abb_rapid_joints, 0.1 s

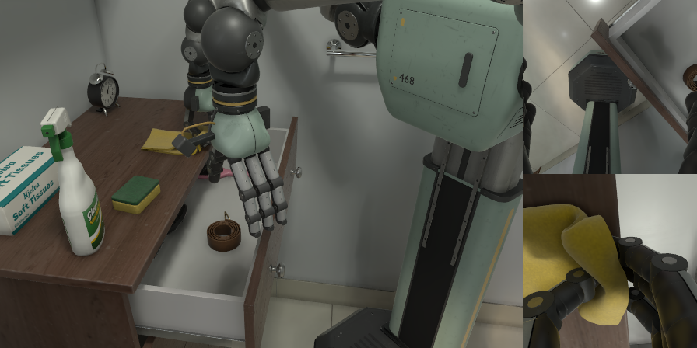R joints -12 115 -7 121 -61 10 -8, 375 -473 209, 0 0 -100, -68 73 0, 5, tips 0 -12 146, 23 0 146, 0 10 148, -23 3 146. L joints 124 2 -115 78 -74 38 -106, 559 -13 359, 0 0 -100, 0 -100 0, 126, tips 0 76 145, 23 -74 147, 0 -74 147, -23 -74 147. Torso joints 771. Camera 844 451 739, -49 -69 -53, -82 58 -1
T_ROB_R: MoveAbsJ [-11.7,114.8,-7.2,121.2,-60.5,10.5,-7.9], vmax, fine, tool0;
T_ROB_R: g_MoveTo 4.9;
T_ROB_R: Set_thumb [0.0,-12.2,145.8];
T_ROB_R: Set_index [23.0,-0.5,146.4];
T_ROB_R: Set_middle [0.0,10.5,148.1];
T_ROB_R: Set_ring [-23.0,2.6,145.8];
T_ROB_L: MoveAbsJ [123.6,1.5,-115.2,78.1,-73.9,37.7,-105.6], vmax, fine, tool0;
T_ROB_L: g_MoveTo 126.1;
T_ROB_L: Set_thumb [0.0,75.8,144.9];
T_ROB_L: Set_index [23.0,-74.1,146.5];
T_ROB_L: Set_middle [0.0,-74.1,146.5];
T_ROB_L: Set_ring [-23.0,-74.1,146.5];
Set_torso [770.5];

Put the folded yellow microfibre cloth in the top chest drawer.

T_ROB_R: g_MoveTo 0.0;
T_ROB_R: Set_thumb [0.0,1.5,140.0];
T_ROB_R: Set_index [23.0,-4.9,143.9];
T_ROB_R: Set_middle [0.0,0.4,144.0];
T_ROB_R: Set_ring [-23.0,0.1,144.8];
